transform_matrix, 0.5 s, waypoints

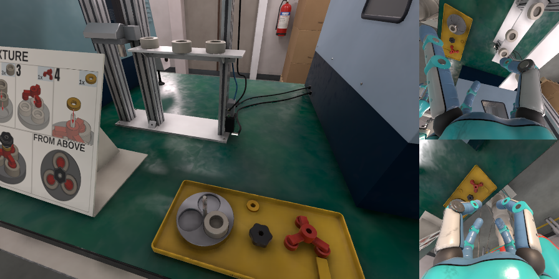R 312 -176 297, -1 1 -100, -100 4 1, 38, tips 0 -26 123, 26 0 123, 0 26 123, -26 0 123. L 482 107 445, 16 -7 -98, 37 93 -1, 53, tips 0 33 123, 94 0 111, 0 -33 123, -92 0 112. Base. Head 12 36. Camera 162 18 330, 79 16 -59, 20 -98 0
right matrix: -0.041 -0.999 -0.006 0.312 -0.999 0.041 0.007 -0.176 -0.007 0.006 -1.000 0.297; gripper: 0.038; thumb: 0.000 -0.026 0.123; index: 0.026 0.000 0.123; middle: 0.000 0.026 0.123; ring: -0.026 0.000 0.123
left matrix: -0.917 0.366 0.160 0.482 0.359 0.930 -0.070 0.107 -0.175 -0.007 -0.985 0.445; gripper: 0.053; thumb: 0.000 0.033 0.123; index: 0.094 0.000 0.111; middle: 0.000 -0.033 0.123; ring: -0.092 0.000 0.112
base: 0.000 0.000 0.000
head: 0.202 0.631

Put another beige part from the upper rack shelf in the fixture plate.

right matrix: -0.041 -0.999 -0.007 0.312 -0.999 0.041 0.007 -0.176 -0.007 0.007 -1.000 0.297
left matrix: -0.981 0.021 0.191 0.538 0.021 1.000 -0.004 0.114 -0.191 0.000 -0.982 0.456; index: 0.098 0.000 0.107; middle: 0.000 -0.034 0.123; ring: -0.096 0.000 0.108
